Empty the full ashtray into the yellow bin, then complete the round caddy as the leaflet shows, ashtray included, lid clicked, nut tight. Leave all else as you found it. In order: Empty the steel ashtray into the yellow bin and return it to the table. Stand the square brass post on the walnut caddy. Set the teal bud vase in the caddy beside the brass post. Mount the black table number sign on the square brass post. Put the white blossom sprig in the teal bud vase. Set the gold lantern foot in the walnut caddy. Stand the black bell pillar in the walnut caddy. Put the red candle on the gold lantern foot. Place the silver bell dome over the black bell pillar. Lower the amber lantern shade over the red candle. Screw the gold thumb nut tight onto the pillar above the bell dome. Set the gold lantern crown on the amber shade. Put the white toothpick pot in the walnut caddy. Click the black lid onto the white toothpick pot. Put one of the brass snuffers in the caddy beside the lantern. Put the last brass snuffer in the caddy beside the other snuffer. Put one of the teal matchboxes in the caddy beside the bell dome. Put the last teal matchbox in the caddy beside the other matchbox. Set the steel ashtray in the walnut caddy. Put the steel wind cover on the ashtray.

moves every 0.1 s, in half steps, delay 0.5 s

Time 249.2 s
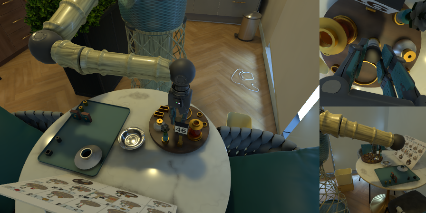C546 R515647375500600501404500527028e398581404

R500506500
R504504500
R506502499502500502500
R504502498503500508500
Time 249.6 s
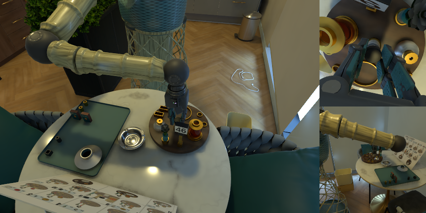C546 R514649376509600498404510527028e392582407

R502502500503502514500e529502489
R504504500503500516500
R502504500505500514500
R502502500
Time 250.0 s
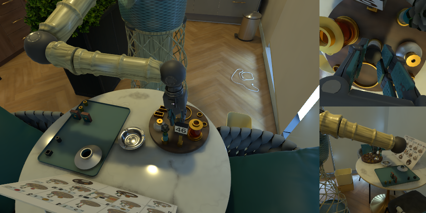C546 R514650376511599498404511527028e392583407

hold
hold
hold
hold
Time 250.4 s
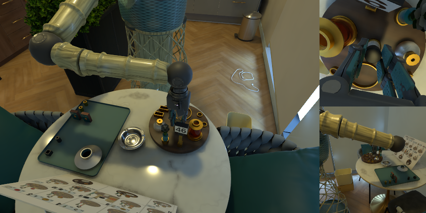C546 R515650375501600501404501527028e398583405

hold
hold
R502502500
hold
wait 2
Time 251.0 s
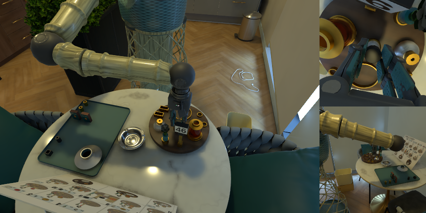C546 R515651375500600501404500527028e399583405

R502504502
R502508502
R500514502
R500518500
R500522502
R502522502
R502524502
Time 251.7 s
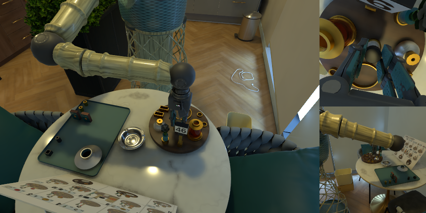C546 R515651375500600501404500527028e399583404

R502526502
hold
hold
hold
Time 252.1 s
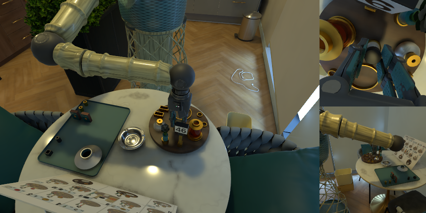C546 R515652375500600500404500528028e399583405

hold
R502514504
R502510504
R502506502
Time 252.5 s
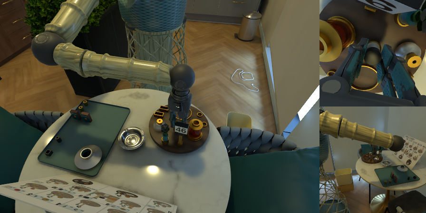C546 R515653375500600501404500528028e399583405

R502504502
hold
R502504502500500500510
R502504502500500500508
hold
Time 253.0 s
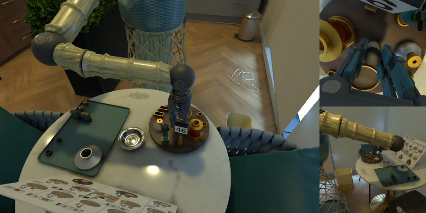C546 R515653375500600501404500527028e399583404

R498498500
R498496500
R500482500
R498466502
R489450505e486482499
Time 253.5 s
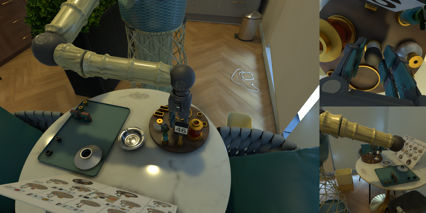C546 R515653376500600501404499527036e399583405

R473444512500500500493e469478505
R442464523e440480519
R412490534e414488534
R400510539e403494545
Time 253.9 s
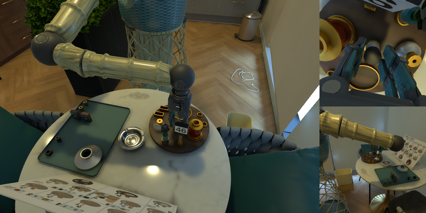C546 R515652375500600501404500527036e399583404

R398514539e405490549
R398516539e404490555
R400516539e408490560
R400516539e410488564
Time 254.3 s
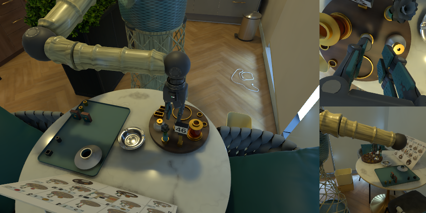C546 R508642378500600500404500527029e391578406

R400516539
R400516539
R400516539
R400516539e420474579
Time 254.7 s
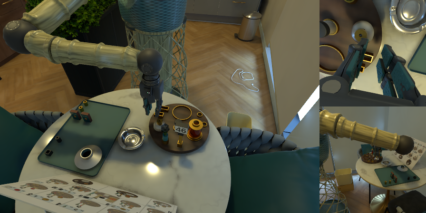C546 R486644386500600500404500527029e370576417

R400516539e424474583
R400516541e428468586
R400514539e434462586
R400514539500498500500e442460587
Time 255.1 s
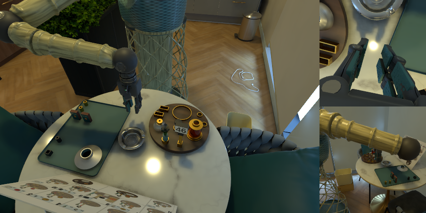C546 R461648396500600500404500528029e347570436

R400516539e446458589
R400516539
R400514537
R410512536
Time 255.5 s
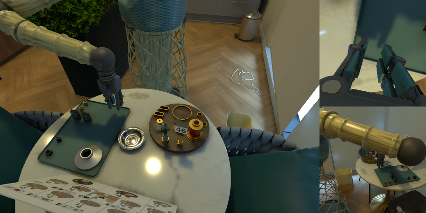C546 R439652405500600500404500527029e331564454

R423512533
R444508523
R465506513
R481502506
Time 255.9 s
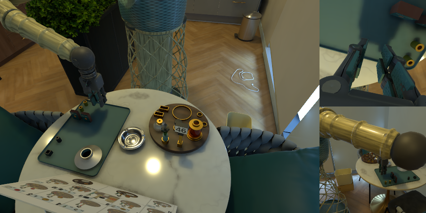C546 R417655413501600500404501527029e320554474

hold
hold
R502500500
R502502500
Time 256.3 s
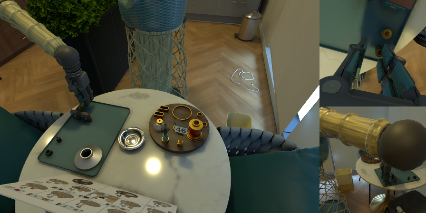C546 R402657419501600500404501527029e316547485

R502510500
R502518498502500500500
R502522498
R502520500
R502512502
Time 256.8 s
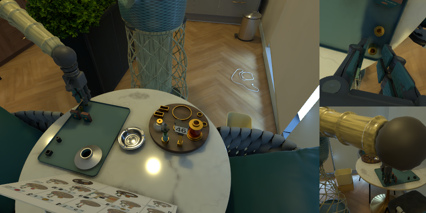C546 R401658420500600500404500527029e316547486

hold
hold
R500498500500500502480
hold
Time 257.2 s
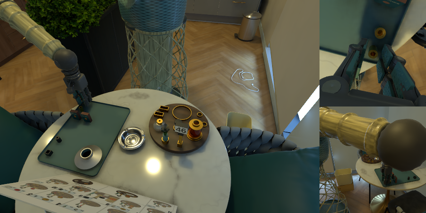C546 R401661419501600501404500527029e316548484

hold
hold
hold
R502500500500500500494
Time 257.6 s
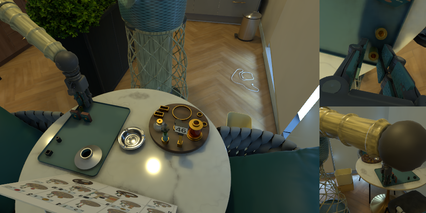C546 R401663419500600501404500527029e316549483

R502498500
R502484500
R502468500
R510446499500498500500
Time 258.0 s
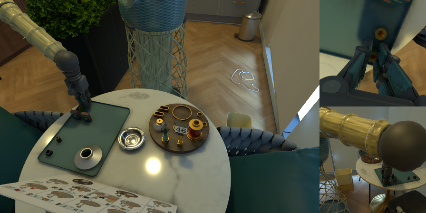C546 R401663419500600501404499527014e317549483

R526434496500496500500
R557442491500490500500
R584460486500484500500
R600482483500480500500e534546419
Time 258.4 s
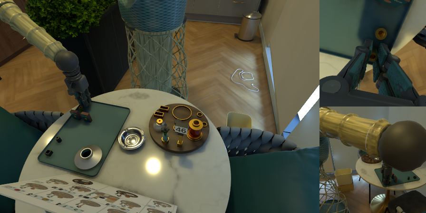C546 R401660419500600501404499527014e316548484

R604496484500478500500e538554413
R604500485500478500500
R604498485500480500500
R606500484500480500500
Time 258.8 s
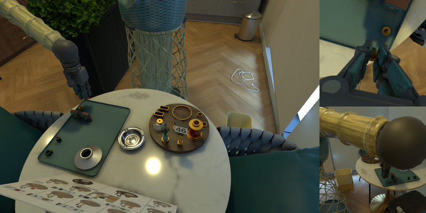C546 R410648418500600501402500521013e318549479

R606500482500478498500
R604500484500478498500e570544414
R604498485500480498500e572544420
R604498485498480500500e580540419
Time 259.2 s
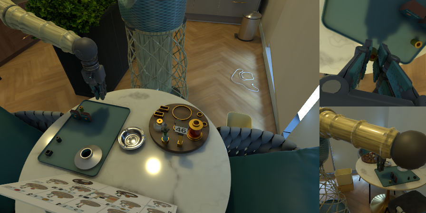C546 R429647415500600501400500507013e325558465

R604498484498478500500e584532421
R604500484500478500500e587530426
R602500483500480500500e589530432
R602502479498480498500
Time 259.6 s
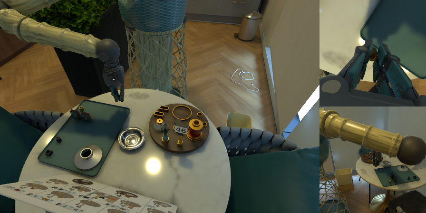C546 R454647411500600501401500490013e342570440

R603502477498480498500
R603502473500478498500e596518445
R599504471500478500500e595518451
R599506467500480500500e597514455
